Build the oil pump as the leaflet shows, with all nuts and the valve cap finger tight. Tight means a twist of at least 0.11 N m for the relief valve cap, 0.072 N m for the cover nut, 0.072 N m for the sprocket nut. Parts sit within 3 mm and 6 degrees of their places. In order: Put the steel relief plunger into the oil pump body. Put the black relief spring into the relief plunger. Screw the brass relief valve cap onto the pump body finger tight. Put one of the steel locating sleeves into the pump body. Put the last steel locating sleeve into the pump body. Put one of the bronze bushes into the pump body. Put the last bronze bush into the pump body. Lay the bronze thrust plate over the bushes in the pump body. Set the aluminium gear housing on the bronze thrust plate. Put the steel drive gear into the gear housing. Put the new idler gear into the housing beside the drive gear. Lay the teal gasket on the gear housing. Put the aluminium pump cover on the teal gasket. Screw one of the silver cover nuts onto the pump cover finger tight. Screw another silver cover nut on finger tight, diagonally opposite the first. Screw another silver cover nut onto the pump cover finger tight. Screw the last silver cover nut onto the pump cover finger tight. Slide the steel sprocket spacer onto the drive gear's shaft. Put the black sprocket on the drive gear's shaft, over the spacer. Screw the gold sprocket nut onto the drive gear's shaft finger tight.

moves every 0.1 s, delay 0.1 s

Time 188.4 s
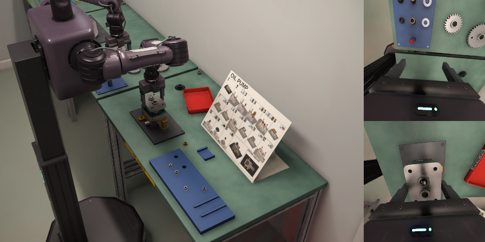C540 R463799635500600500586500550083e490696575 L418780705500600500587500550098e348690712

R499504498
R500504498
R500504498
R499504499
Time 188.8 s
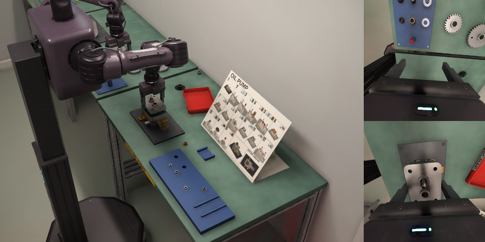C540 R463802635500600500586500550083e490698575 L418780705500600500587500550098e348690712

R499504499
R500503499
R499503498
R499504498
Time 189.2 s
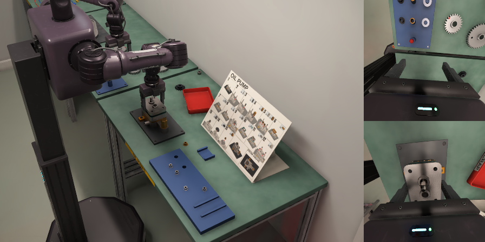C540 R463804635500600500587500550083e490699576 L418780705500600500587500550098e348690712

R499504498e498501504
R499503498e498500504
Re498499504
hold
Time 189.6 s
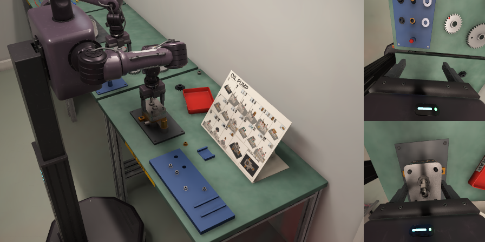C540 R463806635500600500587500550083e489700576 L418780705500600500587500550098e348690712

R499499498500500500500
hold
hold
R500500499500500500514
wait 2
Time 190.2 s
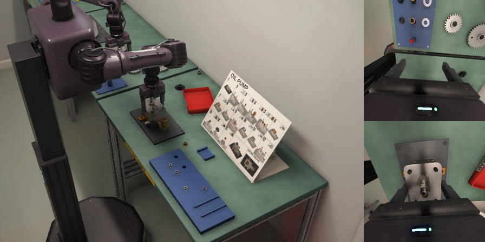C540 R463806635500600500587500550083e489699576 L418780705500600500587500550098e348690712

hold
hold
R499499498
R499496498
